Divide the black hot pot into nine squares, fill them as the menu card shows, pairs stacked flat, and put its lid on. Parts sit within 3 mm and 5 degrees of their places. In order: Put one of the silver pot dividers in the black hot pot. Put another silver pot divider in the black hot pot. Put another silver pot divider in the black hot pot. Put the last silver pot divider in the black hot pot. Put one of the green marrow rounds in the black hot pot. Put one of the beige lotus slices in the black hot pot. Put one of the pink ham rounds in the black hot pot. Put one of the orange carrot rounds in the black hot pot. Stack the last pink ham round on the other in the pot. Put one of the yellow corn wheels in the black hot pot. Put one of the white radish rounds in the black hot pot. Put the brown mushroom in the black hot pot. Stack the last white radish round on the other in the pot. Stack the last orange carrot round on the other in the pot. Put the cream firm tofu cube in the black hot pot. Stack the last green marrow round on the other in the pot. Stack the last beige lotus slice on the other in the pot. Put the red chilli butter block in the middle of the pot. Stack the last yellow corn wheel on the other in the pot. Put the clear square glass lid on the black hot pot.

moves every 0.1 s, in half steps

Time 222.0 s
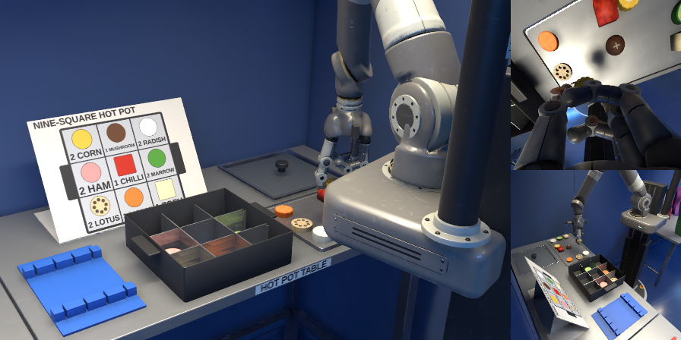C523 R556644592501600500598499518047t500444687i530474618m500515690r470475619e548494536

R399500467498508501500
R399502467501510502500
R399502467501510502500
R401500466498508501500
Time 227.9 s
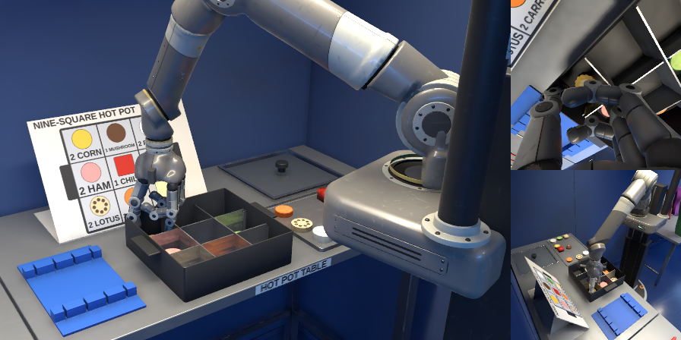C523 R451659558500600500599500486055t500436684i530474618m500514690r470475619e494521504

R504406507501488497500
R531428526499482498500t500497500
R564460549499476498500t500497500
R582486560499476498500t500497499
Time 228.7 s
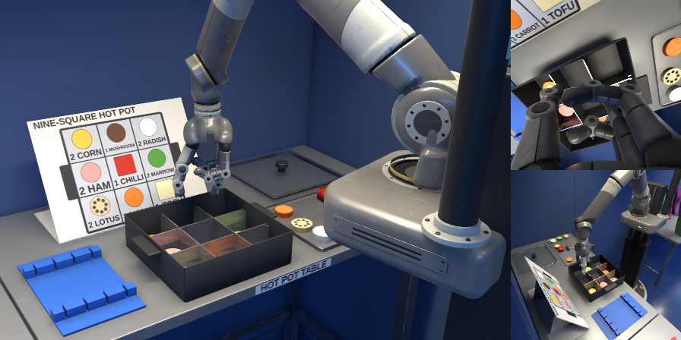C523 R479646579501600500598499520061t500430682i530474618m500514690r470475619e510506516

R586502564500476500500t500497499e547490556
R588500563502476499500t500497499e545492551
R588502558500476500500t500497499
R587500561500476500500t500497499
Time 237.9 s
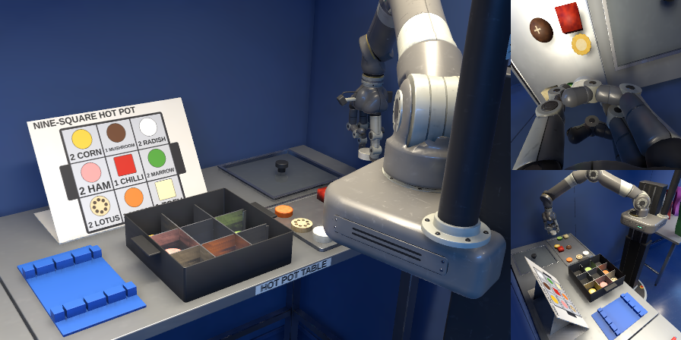C523 R581645655499600504466496594050t500441686i530474618m500515690r470475619e580529567

R454494466498464501500
R453496465498462501500
R450498464500462500500
R449498462500464500500
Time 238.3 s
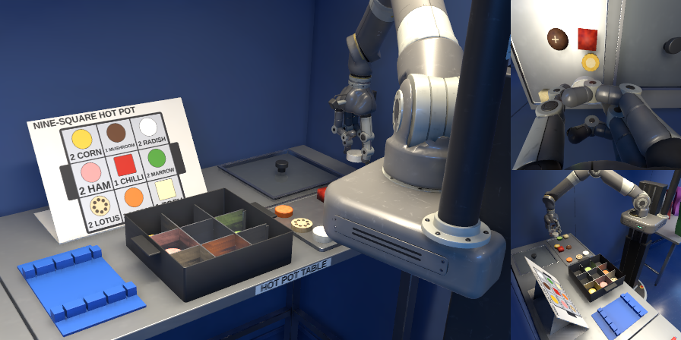C523 R571644647498600503440496580050t500441686i530474618m500515690r470475619e578522563

R450500459498464501500
R451498461498462501500
R449498462500462500500
R449498462500464500500
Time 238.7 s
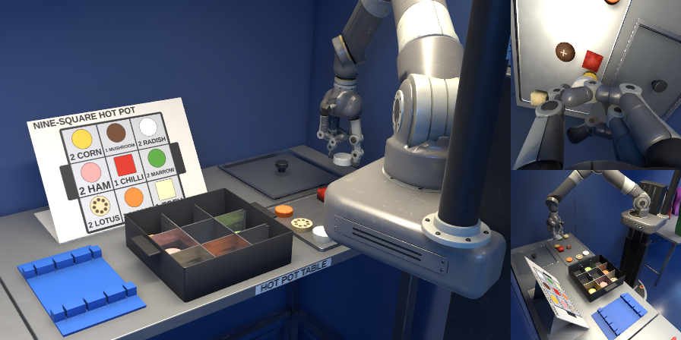C523 R561644640497600503422496563050t500441686i530474618m500515690r470475619e576516560

R450500459497464499500
R451500461497462499500
R451500461500462500500
R451500461500464500500
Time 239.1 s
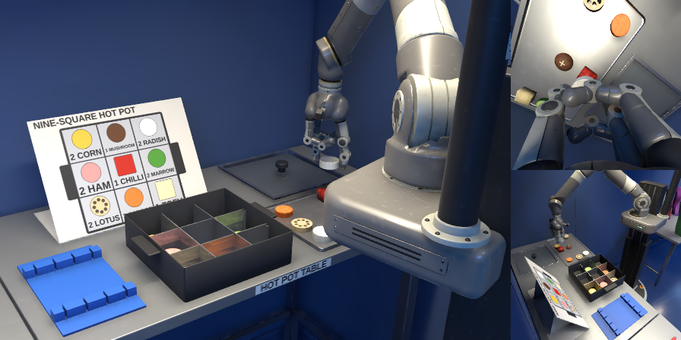C523 R548644630497600502406497535050t500441686i530474618m500515690r470475619e573512557

R450500459498464501500
R450500459498464501500
R448502460500464500500
R449502462500462500500
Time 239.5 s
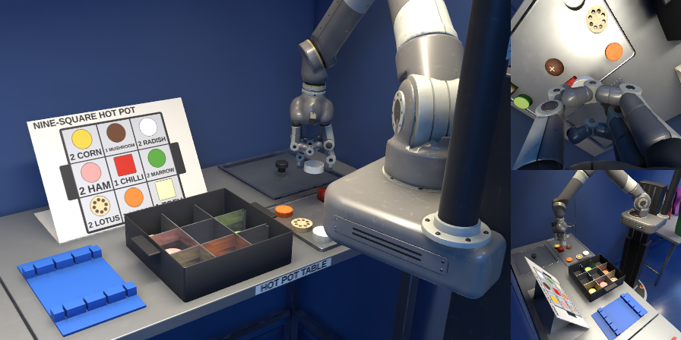C523 R537645622497600500400497507050t500441686i530474618m500515690r470475619e570509555

R449500462500462500500
R451498466500462500500
R451498466500464500500
R450498464498464501500
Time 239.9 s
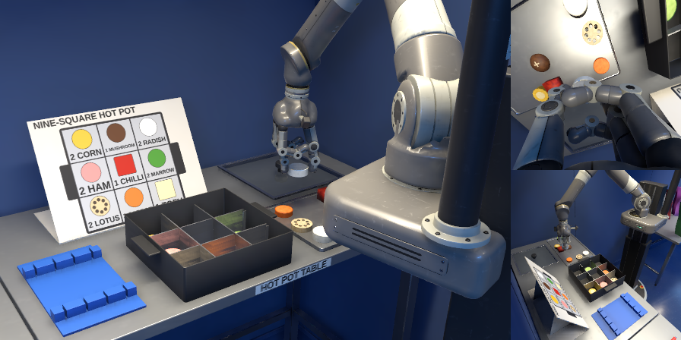C523 R526645614497600500402497479050t500441686i530474618m500515690r470475619e567508554

R449498462498462501500
R450498464500462500500
R452500463500464500500
R452500463500464500500
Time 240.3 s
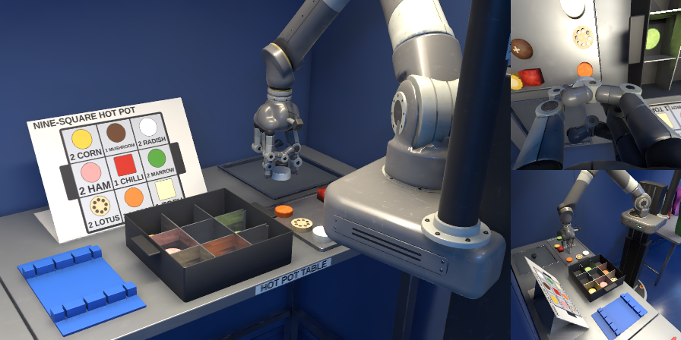C523 R515644606497600499413497452050t500441686i530474618m500515690r470475619e563507552

R450500464500462500500
R449500462500462500500
R450500459500464500500e486502499
R450500459500464500500
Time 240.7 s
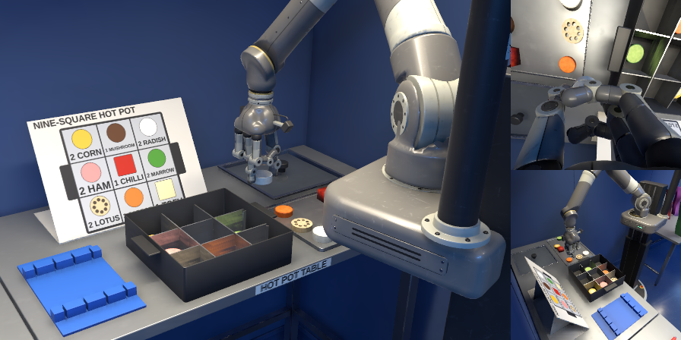C523 R504644597498600498430497429050t500441686i530474618m500515690r470475619e559507552

R452500463500464500500
R449500462500462500500
R449500462500462500500
R449500462500464500500
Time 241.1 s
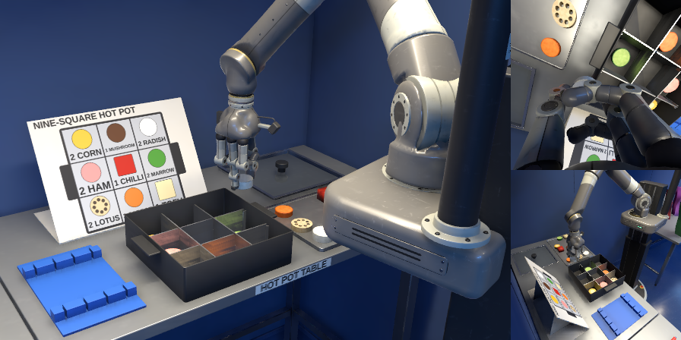C523 R493645589498600498453497412050t500441686i530474618m500515690r470475619e555508551

R452498467500466500500
R470498480500478500500
R492500493
hold
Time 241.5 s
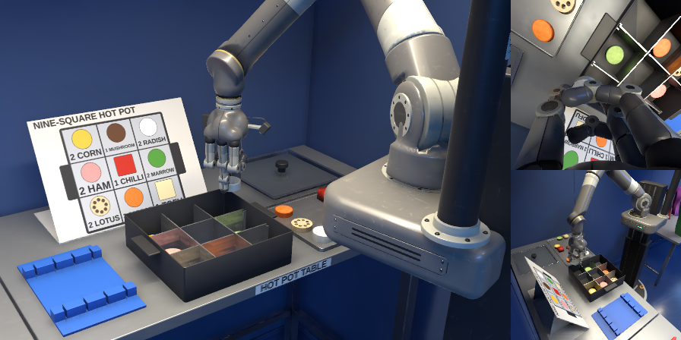C523 R487644586499600498465497406050t500441686i530474618m500515690r470475619e551508551

hold
R480506486498484501500
R463514475500470500500
R470518480500472500500
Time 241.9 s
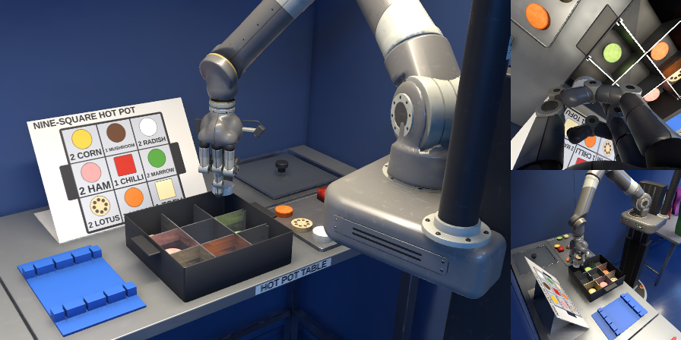C523 R482647582499600497479497402050t500441686i530474618m500515690r470475619e549510552

R488516491500480500500
hold
hold
R500500500
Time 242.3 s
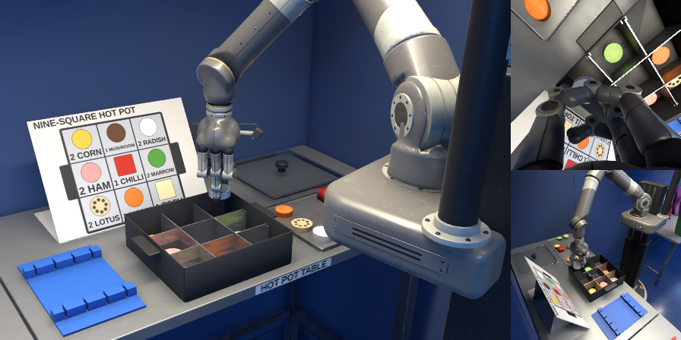C523 R482648582499600497485497401050t500441686i530474618m500515690r470475619e548512553

hold
hold
hold
hold
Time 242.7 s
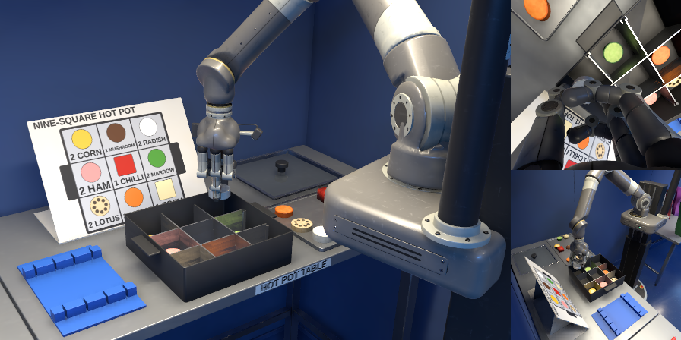C523 R482648582499600497485497401050t500441686i530474618m500515690r470475619e548512553

R499514498503498501500
R498530497504498500500
R498546497
R497554499
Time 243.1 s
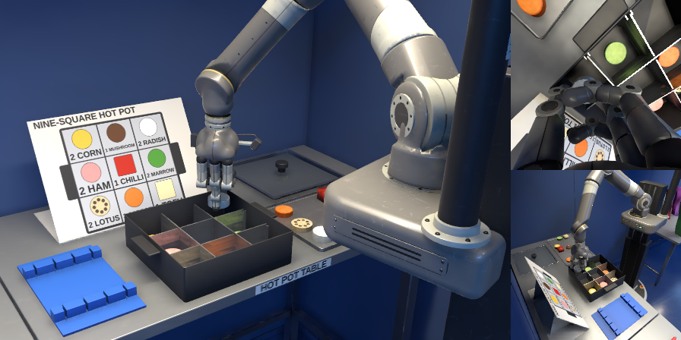C523 R482656581500600498486498401050t500441686i530474618m500515690r470475619e545515554

R500562500
R502560499
R503546498
R501530497
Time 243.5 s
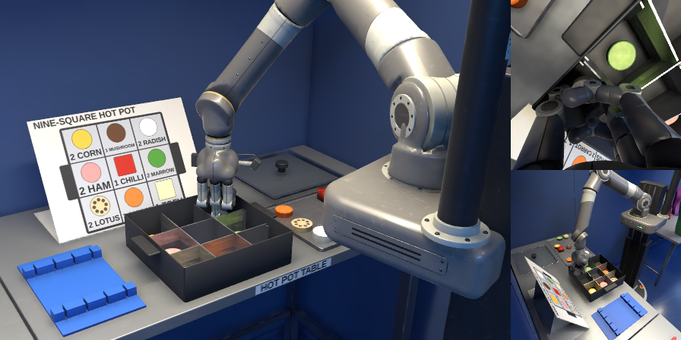C523 R482667581500600498486498401050t500441686i530474618m500515690r470475619e541523557

R501522497
R500516500
hold
R500502500
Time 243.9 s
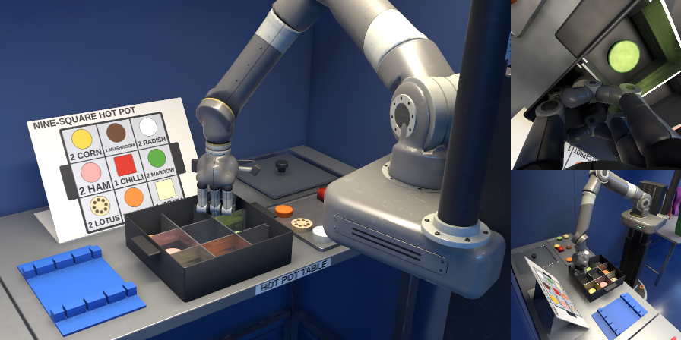C523 R482670581499600499485499401050t500441686i530474618m500515690r470475619e540525558

hold
hold
Rt500496499m500501500
hold
Rt500496499
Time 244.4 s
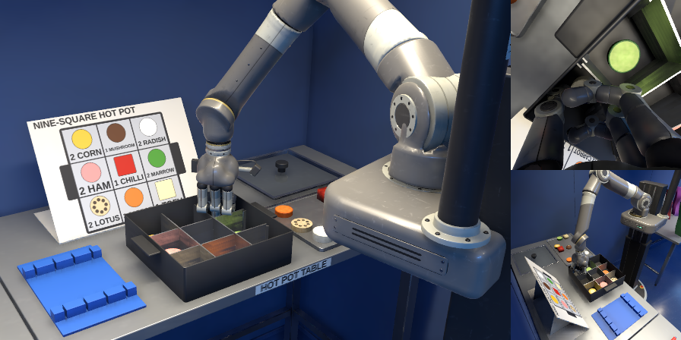C523 R482670581499600499485499401052t500438685i530474618m500513690r470475619e540525558

Rt500496499m500501500
Rt500496499
Rt500496499
Rt500496499
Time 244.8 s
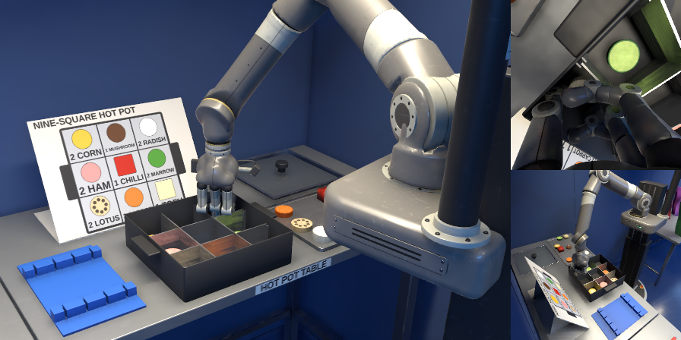C523 R482671581499600499486499401052t500436685i530474618m500511689r470475619e540525558

Rt500496499m500504501
Rt500496499
Rt500496499
Rt500496499
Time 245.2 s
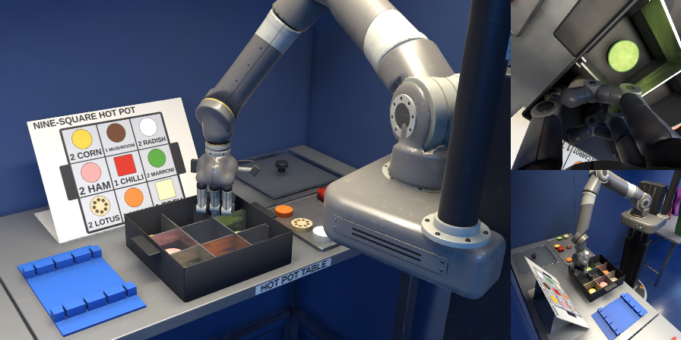C523 R481670581499600499486498401055t500435684i530474618m500513690r470475619e540525558

hold
R504498503t500498499
R503488501
R502474499502502499500
R502450499
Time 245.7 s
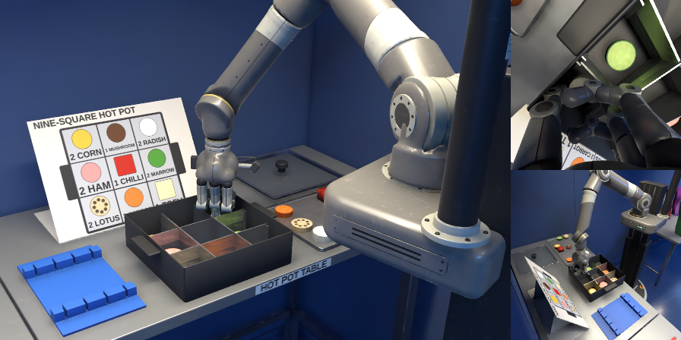C523 R482667580500600499486499401055t500435684i530474618m500513690r470475619e540523557

R501428502
R502410503500504500500
R511404508500508500500
R543432519497510499500t500497499
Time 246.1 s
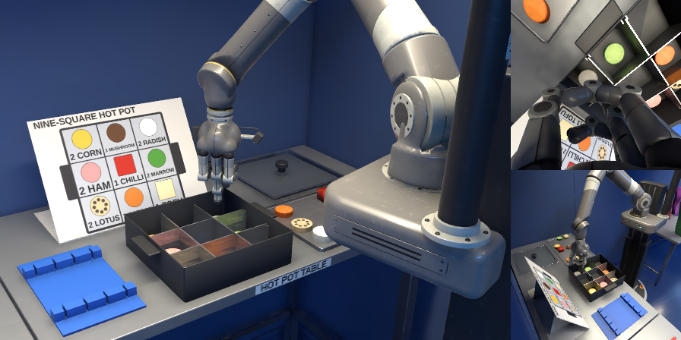C523 R484648582499600500482500402057t500433683i530474618m500514690r470475619e546511551

R578468532497512499500t500497499
R596490545498512501500t500497499e567484508
R600498547498512501500t500497499e568490510
R599500545499512498500t500497499e562494509
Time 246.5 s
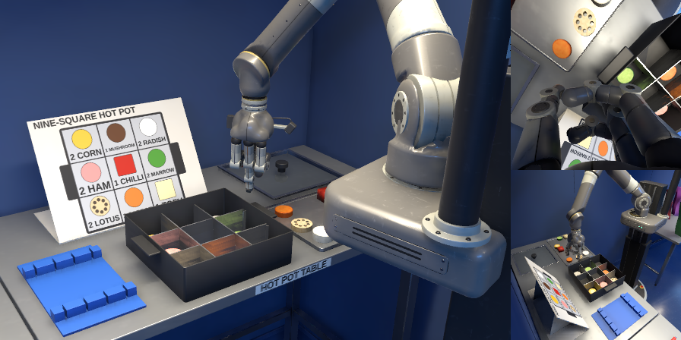C523 R505646591499600499473498404060t500430682i530474618m500514690r470475619e560506552

R599502545499512498500t500497499e559496506
R597502546500512500500t500497499
R599504545500512500500t500497499
R599502545500512500500t500497499
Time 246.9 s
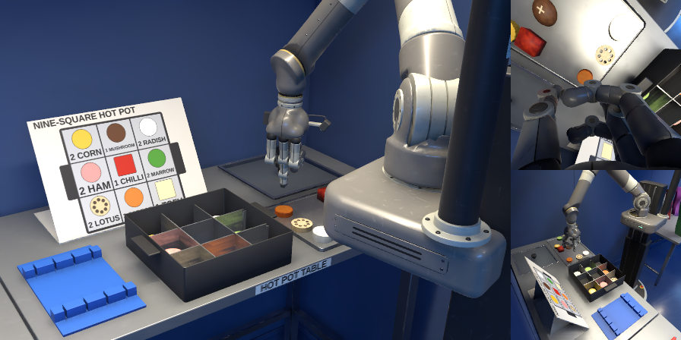C523 R526646601499600499464498407064t500427681i530474618m500514690r470475619e573506553

R598500544500512500500t500497499
R599500541500512500500t500497499
R599506541499512498500t500497499
R592526538499514498500t500497499
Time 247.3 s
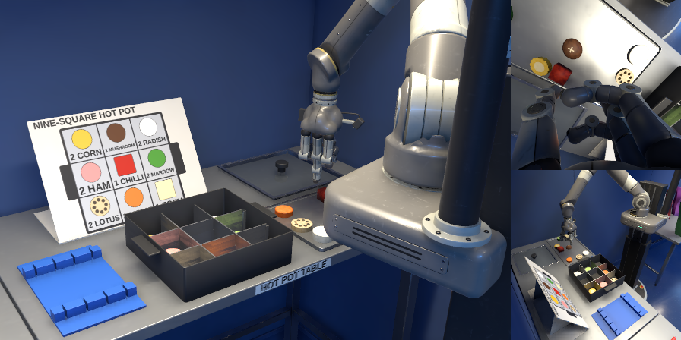C523 R548647610499600498456498410067t500423680i530474618m500514690r470475619e585507553

R579546534500514500500t500497499
R551552522500512500500t500497499
R525546511500508500500t500497499
R505526502t500497499
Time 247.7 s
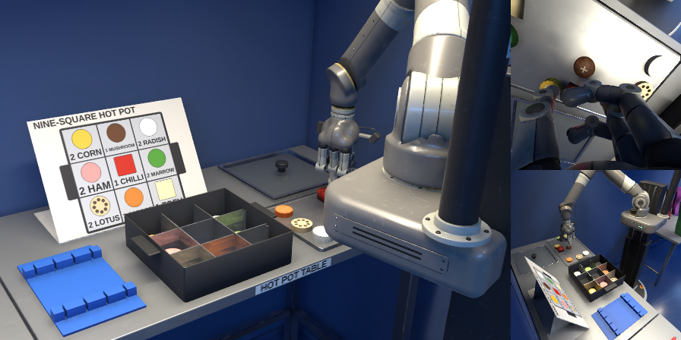C523 R558658614498600497449497414070t500420679i530474618m500514690r470475619e590514558

R500506500502502499500t500497499
Rt500497499
Rt500497499
Rt500499500
Rt500499500
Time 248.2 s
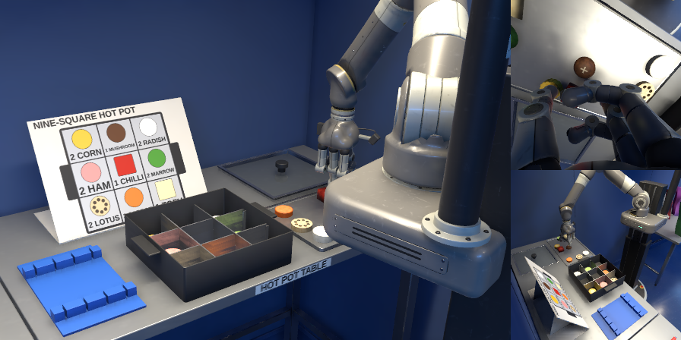C523 R558658614499600498448498414073t500417678i530474618m500514690r470475619e590515558

Rt500502501
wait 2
Rt500502501
Rt500502501
Rt500502501
Rt500502501
Rt500502501
Rt500502501
Rt500502501
Rt500502501
R502502499t500502501
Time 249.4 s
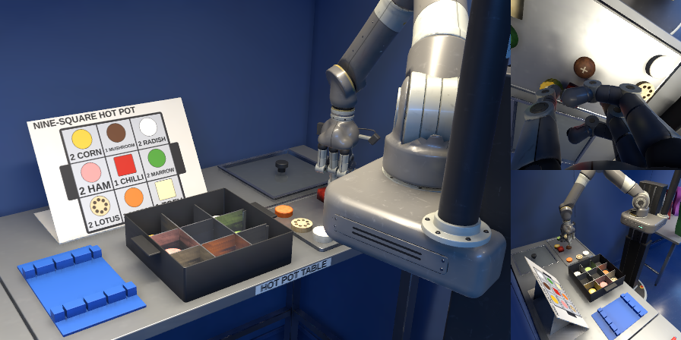C523 R558658614499600498448498414068t500423681i530474618m500514690r470475619e590515558

R509510495t500503501
R519520489
R528532484t500503501
R530540483
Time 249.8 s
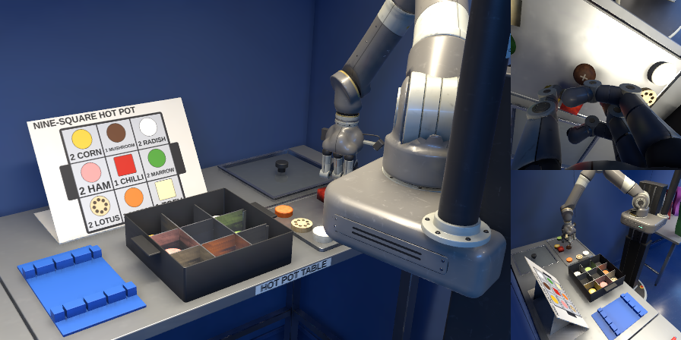C523 R562662612499600498448498414065t500426682i530474618m500514690r470475619e591516558

R521538488t500502501
R510530494t500503501
R503524498
R500520500t500503501
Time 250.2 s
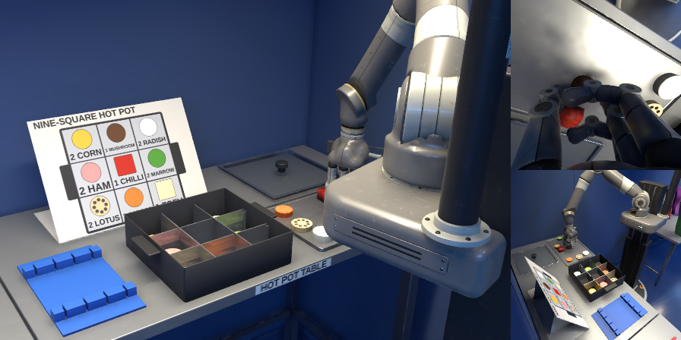C523 R565669610498600498448497414062t500428683i530474618m500514690r470475619e593520561

R500512500t500503501
hold
Rt500503501
Rt500503501
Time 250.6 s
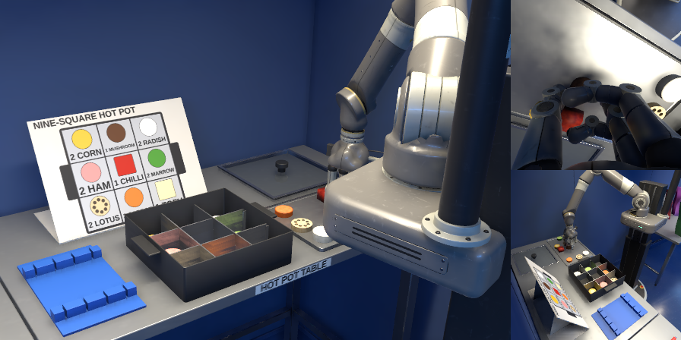C523 R565671610499600498448498414059t500431684i530474618m500514690r470475619e592521561

Rt500505501
Rt500505501
Rt500505501
Rt500505501
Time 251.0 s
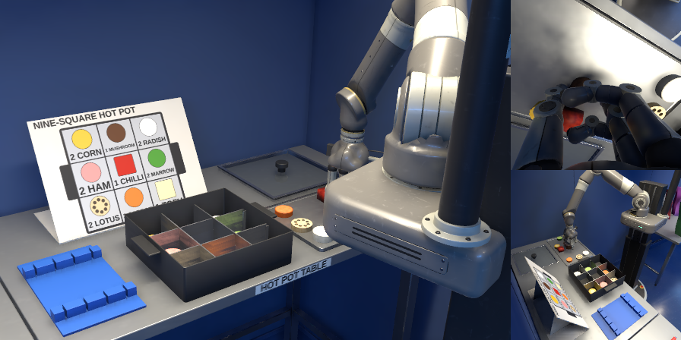C523 R565671610499600498448498414054t500436685i530474618m500514690r470475619e592521561

Rt500505501
Rt500505501
Rt500505501
Rt500505501
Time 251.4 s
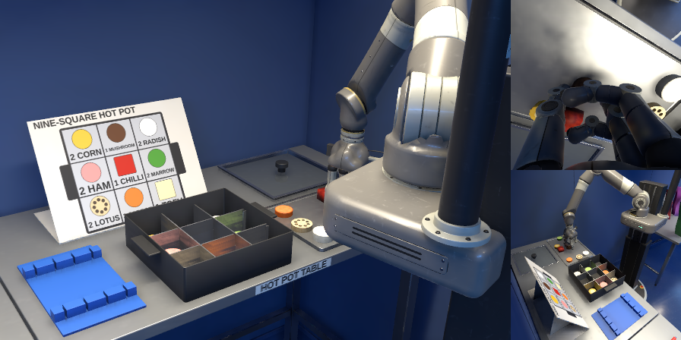C523 R565671610499600498448498414050t500441686i530474618m500514690r470475619e592521561

Rt500505501
Rt500505501
hold
Rm500499500
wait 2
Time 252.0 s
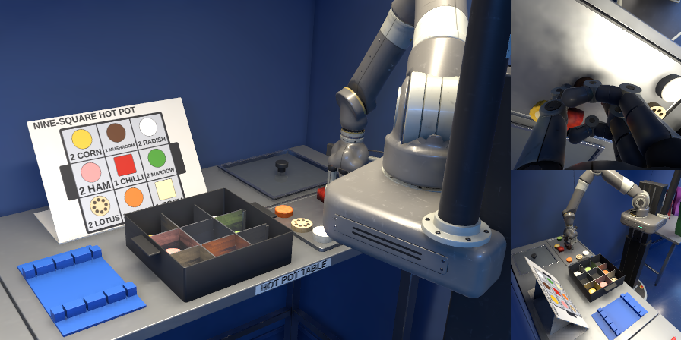C523 R565671610499600498448498414048t500444687i530474618m500516690r470475619e592521561

R500490500
R500478500
R498464501
R497458499
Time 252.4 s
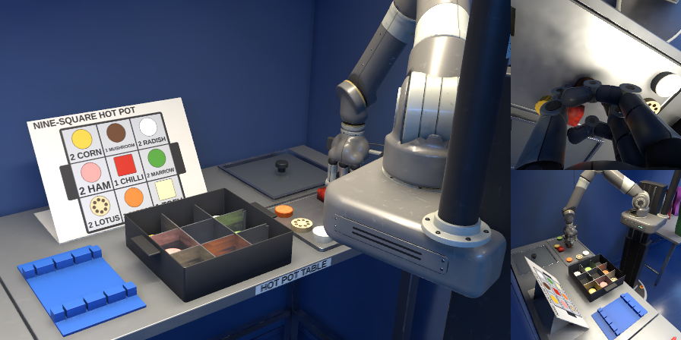C523 R564665610499600498448498414048t500445687i530474618m500516690r470475619e593518559

R497460499
R500468500
R500482500
hold
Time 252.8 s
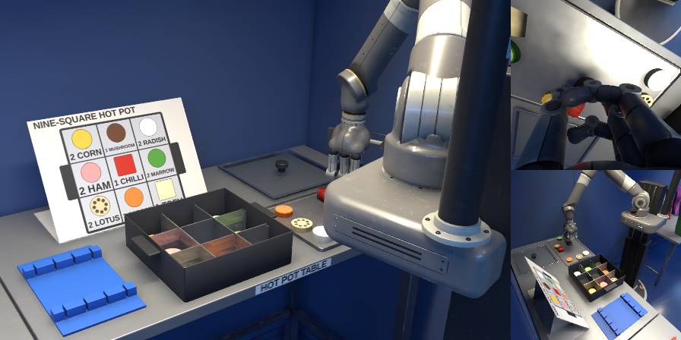C523 R564660610499600498448498414048t500445687i530474618m500516690r470475619e593513556

hold
hold
R500480500500498500500
R499460498500496500500
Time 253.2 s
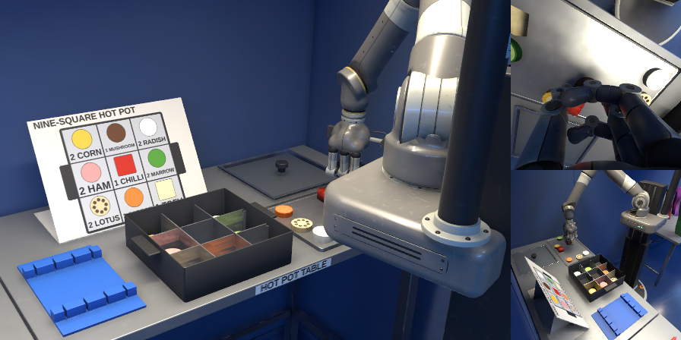C523 R564658610499600498449498414048t500445687i530474618m500516690r470475619e593512556

R481440490500492500500
R459432480500490500500
R433450471502490499500
R418478464501490497500
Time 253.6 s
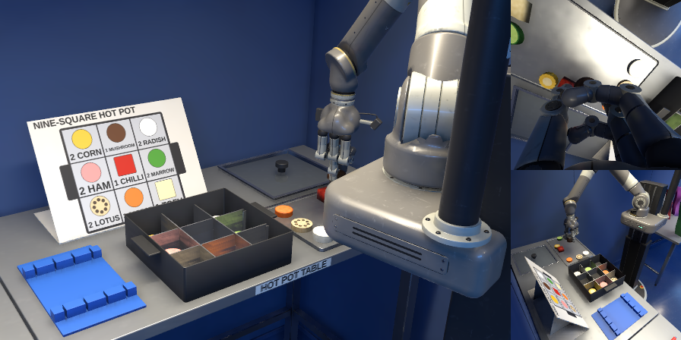C523 R553645605499600499455499410048t500445687i530474618m500516690r470475619e590503549

R407494461499490498500
R405500462500490500500
R406502459500490500500
R406502459500492500500e453502501
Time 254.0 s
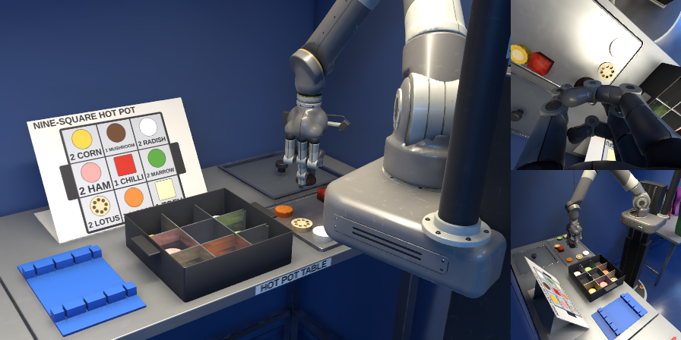C523 R533645597500600499462499407048t500445687i530474618m500516690r470475619e578502549

R407502461500492500500
R408502462500490500500
R403500463501490502500
R401498462501492502500
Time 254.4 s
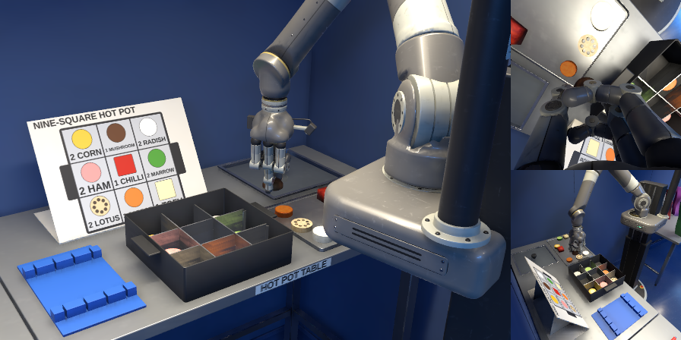C523 R511645589500600500469500405048t500445687i530474618m500516690r470475619e566503549

R401498459502492499500
R403500458502490499500
R406500459501490502500
R408500460501492502500
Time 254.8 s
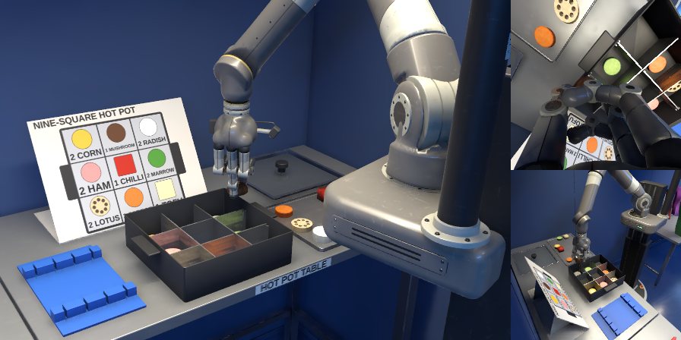C523 R493645581500600501475501403048t500445687i530474618m500516690r470475619e553505548

R411500460501492502500
R410498459500490500500
R409498461502490499500
R413502464503492501500
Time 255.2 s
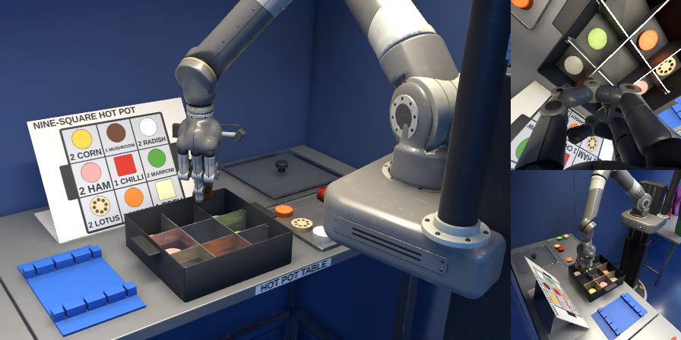C523 R470645571500600502482502402048t500445687i530474618m500516690r470475619e540508546

R437512474501494502500
R466520485501494502500
R488514495
R497504499
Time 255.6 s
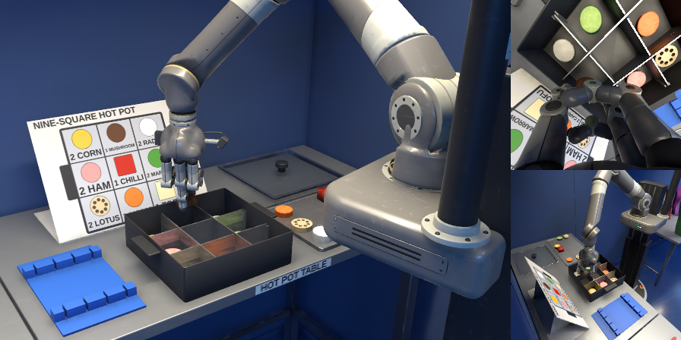C523 R463648568500600502485502401048t500445687i530474618m500516690r470475619e533512546

hold
hold
hold
hold
R499516498
